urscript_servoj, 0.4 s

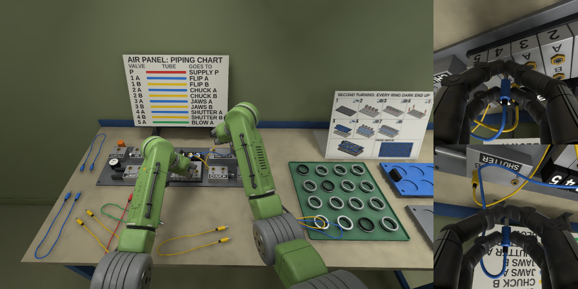R joints -15 26 23 73 35 -104 -60, 708 -23 174, 56 18 -81, -31 95 0, 0, tips 19 -7 146, 18 5 146, -18 11 146, -18 -12 147. L joints -4 -7 61 53 39 -98 -81, 624 121 75, 41 -19 -89, 42 91 0, 0, tips 18 5 146, 18 -8 146, -18 -12 146, -18 12 146. Torso joints 776. Base. Head 0 46. Camera 116 1 744, 70 0 -72, 0 -100 0
servoj([-0.2581, 0.4511, 0.4008, 1.2794, 0.6043, -1.8150, -1.0514]) # right
rq_move(255) # right
set_thumb([0.019, -0.007, 0.146]) # right
set_index([0.018, 0.005, 0.146]) # right
set_middle([-0.018, 0.011, 0.146]) # right
set_ring([-0.018, -0.012, 0.147]) # right
servoj([-0.0654, -0.1253, 1.0658, 0.9285, 0.6885, -1.7079, -1.4059]) # left
rq_move(255) # left
set_thumb([0.018, 0.005, 0.146]) # left
set_index([0.018, -0.008, 0.146]) # left
set_middle([-0.018, -0.012, 0.146]) # left
set_ring([-0.018, 0.012, 0.146]) # left
set_torso([0.776])
set_base([0.000, 0.000, 0.0000])
set_head([0.0005, 0.7976])

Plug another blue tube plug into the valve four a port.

set_thumb([0.019, -0.005, 0.145]) # right
set_index([0.018, 0.001, 0.144]) # right
set_middle([-0.018, 0.006, 0.145]) # right
set_ring([-0.018, -0.006, 0.145]) # right
servoj([-0.0667, -0.1235, 1.0559, 0.9271, 0.6825, -1.6953, -1.4120]) # left
set_thumb([0.018, 0.000, 0.144]) # left
set_index([0.018, -0.001, 0.143]) # left
set_middle([-0.018, -0.005, 0.144]) # left
set_ring([-0.018, 0.005, 0.144]) # left
